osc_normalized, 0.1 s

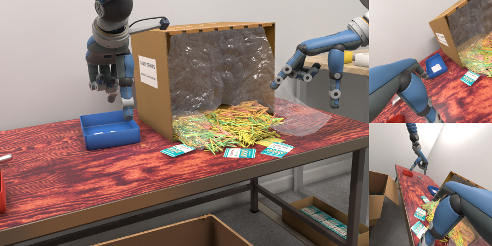R 487 67 205, 13 29 -95, 61 73 31, 111, tips 27 -18 196, 27 167 197, 10 70 119, -19 65 106. L 636 608 226, 8 0 -100, -100 0 -8, 107, tips 26 17 196, 27 -160 200, 11 -70 120, -19 -65 107. Camera -400 870 473, 87 -39 -29, -42 -90 -6

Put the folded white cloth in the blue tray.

done
